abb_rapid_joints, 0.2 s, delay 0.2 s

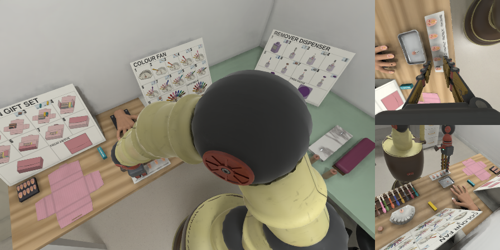R joints -39 -7 34 118 -20 24 -36, 393 247 855, 24 1 -97, -97 -6 -24, 32. Torso joints 109. Camera 41 167 1591, 54 -21 -81, -36 -93 0
MoveAbsJ [-39.4,-7.2,34.4,118.3,-20.4,24.2,-36.2], vmax, fine, tool0;
g_MoveTo 32.0;
Set_torso [109.0];

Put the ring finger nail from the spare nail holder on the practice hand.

MoveAbsJ [-38.9,-5.6,36.2,117.2,-22.4,21.8,-34.6], vmax, fine, tool0;
